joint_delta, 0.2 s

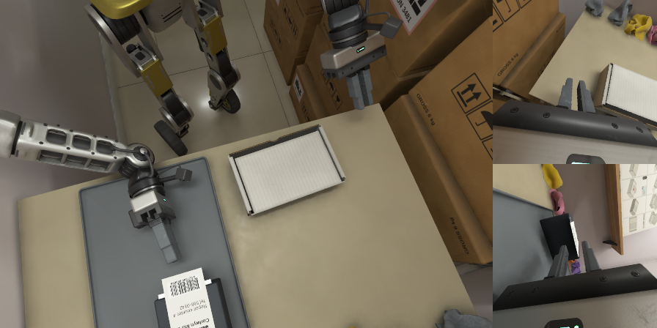R joints 39 54 -88 88 -53 -69 43, 532 -365 80, 96 -28 0, 0 0 100, 27. L joints 31 27 -43 103 13 -64 36, 562 121 123, 75 -16 -64, -21 -98 0, 11. Torso joints 466. Base. Camera 607 -250 642, -20 19 -96, 67 74 1

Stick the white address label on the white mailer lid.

R500500500500501500499497 B500500500
